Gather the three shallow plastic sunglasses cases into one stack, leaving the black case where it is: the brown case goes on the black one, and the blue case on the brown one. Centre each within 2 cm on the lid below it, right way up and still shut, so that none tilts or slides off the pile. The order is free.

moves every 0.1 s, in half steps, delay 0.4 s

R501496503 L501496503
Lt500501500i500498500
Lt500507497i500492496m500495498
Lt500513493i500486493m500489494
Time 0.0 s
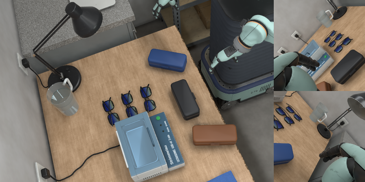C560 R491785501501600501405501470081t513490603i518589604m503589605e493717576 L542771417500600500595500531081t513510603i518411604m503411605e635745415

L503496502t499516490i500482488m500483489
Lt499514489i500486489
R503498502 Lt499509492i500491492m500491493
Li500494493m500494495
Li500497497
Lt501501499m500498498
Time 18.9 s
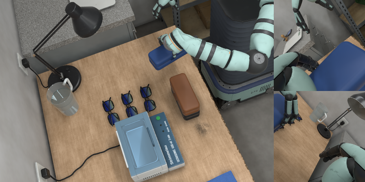C560 R491785501501600501405501470081t513490603i518589604m503589605e493717576 L492791454500600500558500419068t512502604i518422605m504421605e572764414

L511494466500462500500
L512496465500462500500
L514498466500462500500
L514496466498462499500
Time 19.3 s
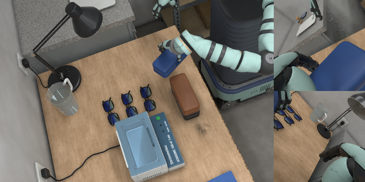C560 R491785501501600501405501470081t513490603i518589604m503589605e493717576 L494790446500600500579500439068t512502604i518422605m504421605e581760411

L514496466497462501500
L513496463499464502500e524492497
L513494463500464500500
L514496461500462500500
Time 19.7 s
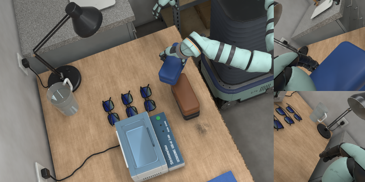C560 R491785501501600501405501470081t513490603i518589604m503589605e493717576 L496790438500600501594500465068t512502604i518422605m504421605e588756409

L516498458500462500500
L516500455498462499500
L514504454498464499500
L514510458500470500500
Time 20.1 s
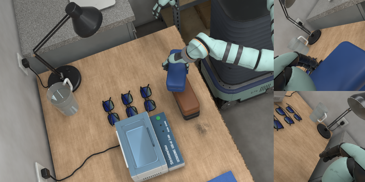C560 R491785501501600501405501470081t513490603i518589604m503589605e493717576 L499790429500600500600500493068t512502604i518422605m504421605e594753408

L510514471499476502500
L507512486497484501500
L505504496498494499500
hold
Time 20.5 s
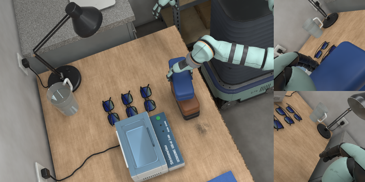C560 R491785501501600501405501470081t513490603i518589604m503589605e493717576 L502792419500600500598500521068t512502604i518422605m504421605e598749408

hold
L501508503
L502518501
L502520501
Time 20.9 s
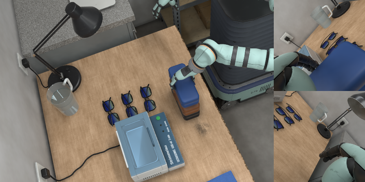C560 R491785501501600501405501470081t513490603i518589604m503589605e493717576 L503794415500600500595500530068t512502604i518422605m504421605e599750408

L503516502
L503506502
hold
hold
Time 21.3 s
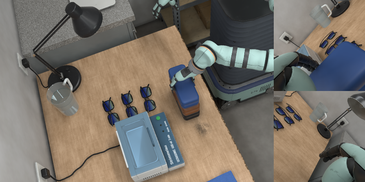C560 R491785501501600501405501470081t513490603i518589604m503589605e493717576 L503797415500600500595500530068t512502604i518422605m504421605e599752408

L502498504t501485501i499512501m500506500
L502500504t501500500i500501500m500501500
Lt500501500i500499500m500499500
Lt500501500i500498500m500498500
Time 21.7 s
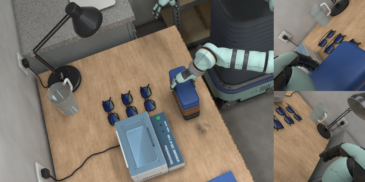C560 R491785501501600501405501470081t513490603i518589604m503589605e493717576 L503799415500600500596500530068t512502604i518422605m504421605e599752408

L502496501t500501500i500498500m500498500
L502492501t500502500i500498500m500497500
L501490503t500507499i500493499m500492500
L502486504t500511496i500488496m500487497
L503472502i500489496
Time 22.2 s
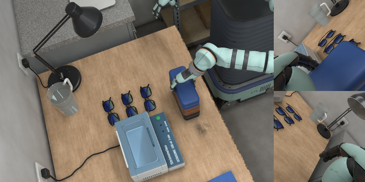C560 R491785501501600501405501470081t513490603i518589604m503589605e493717576 L504800415500600500596500530074t512505604i518419605m504419605e599752408

L503454502
L512436508
L522426515
L529432522
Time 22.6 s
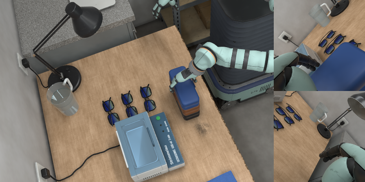C560 R491785501501600501405501470081t513490603i518589604m503589605e493717576 L504797415500600500596500530081t513514601i518408602m504407603e599751408

L534444525
L532458524
L524468521
L514482515
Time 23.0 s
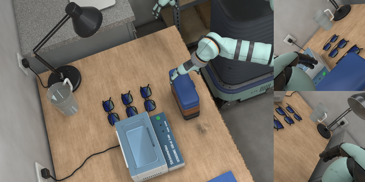C560 R491785501501600501405501470081t513490603i518589604m503589605e493717576 L507783418500600499596501530081t512516600i518405601m504405602e603741408

hold
hold
hold
hold
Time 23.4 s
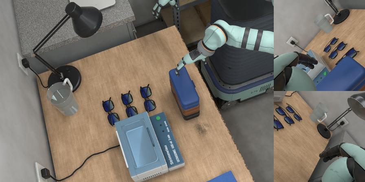C560 R491785501501600501405501470081t513490603i518589604m503589605e493717576 L512776422500600499596501530081t512516600i518405601m504405602e607733409

hold
hold
hold
hold
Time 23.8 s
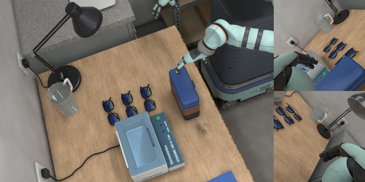C560 R491785500501600501405501470081t513490603i518589604m503589605e493717576 L512776422500600500596500530081t512516600i518405601m504405602e607733409

hold
hold
hold
hold
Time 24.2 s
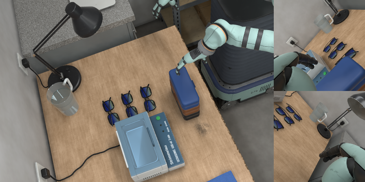C560 R491785501501600501405501470081t513490603i518589604m503589605e493717576 L512776422500600500596500530081t512516600i518405601m504405602e607733409

hold
hold
hold
hold
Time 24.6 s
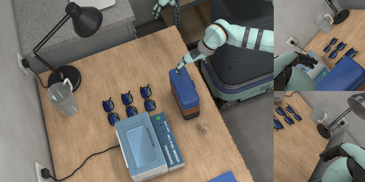C560 R491785501501600501405501470081t513490603i518589604m503589605e493717576 L512776422500600500596500530081t512516600i518405601m504405602e607733409

done
